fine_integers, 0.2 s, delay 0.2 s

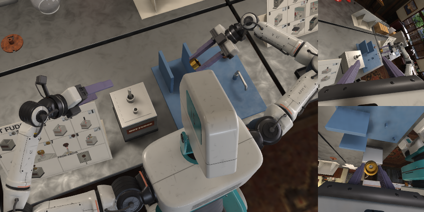R 438 -209 258, 1 80 -59, -100 3 2, 49. L 391 187 432, 28 -77 -57, -20 -63 75, 85. Base. Camera -189 240 1460, 39 -18 -90, -42 -91 -1
43843,-20939,25769,-16279,16935,8389,4907,39098,18689,43223,22149,-725,4346,8478,0,0,0

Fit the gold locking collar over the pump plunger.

42431,-17643,28193,-14835,15258,9886,3916,38835,14465,42180,21266,-525,3178,8478,9,5,1
